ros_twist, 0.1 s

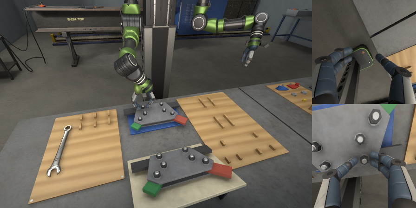R 484 -256 52, 0 -2 -100, -7 -100 2, 28, tips 0 -23 145, 12 22 146, -12 22 146. L 348 452 164, -1 0 -100, 83 -56 0, 55, tips 0 37 146, 12 -35 146, -12 -36 146. Base. Camera 1049 -374 537, -73 24 -63, 29 96 4

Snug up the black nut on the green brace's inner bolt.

right_twist: {linear: {x: 0.000, y: 0.000, z: 0.000}, angular: {x: -0.04, y: 0.03, z: -0.04}}
right_gripper: {position: 0.028}
right_thumb: {thumb_x: 0.000, thumb_y: 0.000, thumb_z: 0.000}
right_index: {index_x: 0.000, index_y: 0.000, index_z: 0.000}
right_middle: {middle_x: 0.000, middle_y: 0.000, middle_z: 0.000}
left_twist: {linear: {x: 0.000, y: 0.000, z: 0.000}, angular: {x: 0.00, y: 0.00, z: 0.00}}
left_gripper: {position: 0.055}
left_thumb: {thumb_x: 0.000, thumb_y: 0.000, thumb_z: 0.000}
left_index: {index_x: 0.000, index_y: 0.000, index_z: 0.000}
left_middle: {middle_x: 0.000, middle_y: 0.000, middle_z: 0.000}
cmd_vel: {linear: {x: 0.000, y: 0.000}, angular: {z: 0.00}}
